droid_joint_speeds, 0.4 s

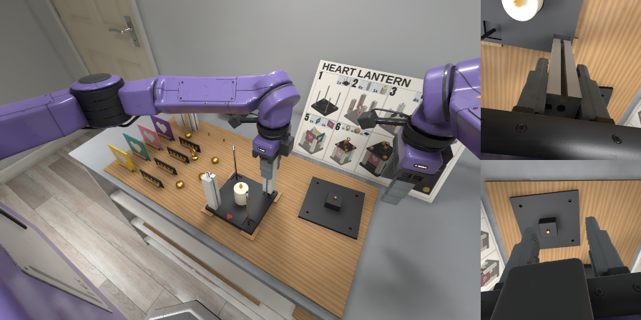R joints 113 53 62 83 74 99 -106, 566 -346 191, 0 0 -100, -98 -19 0, 55. L joints 82 -5 95 60 44 111 119, 527 -98 135, 0 0 -100, 100 1 0, 30. Torso joints 780. Base. Camera 173 -265 580, 55 41 -73, 55 -83 -5

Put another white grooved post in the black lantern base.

[0.00, 0.00, 0.00, 0.00, 0.00, 0.00, 0.00, 0.41, -0.08, -0.02, -0.02, -0.05, -0.02, -0.09, 0.02, 1.00, 0.000, 0.000, 0.000, 0.000]
